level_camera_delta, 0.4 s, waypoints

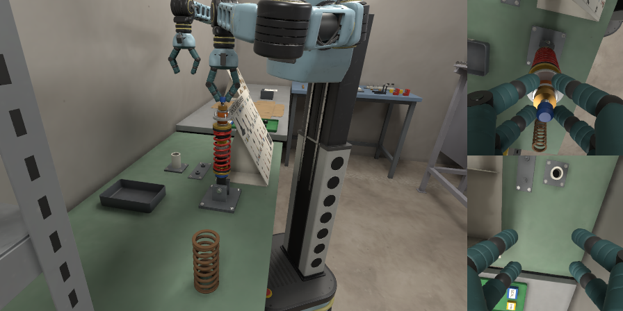R -189 112 1087, 0 100 0, -100 0 2, 50, tips 19 -33 131, 19 33 131, -19 33 131, -19 -33 131. L -27 153 792, 0 100 0, 100 0 0, 10, tips 19 14 131, 19 -13 130, -19 -16 132, -19 16 132. Base. Camera 511, 1 40 92, 100 -3 0

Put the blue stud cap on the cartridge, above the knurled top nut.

R500500500500500500501t500500499i500500500m500500500r500500500 L500496500500500500502t500500500i500499500m500503500r500498500 B500500500
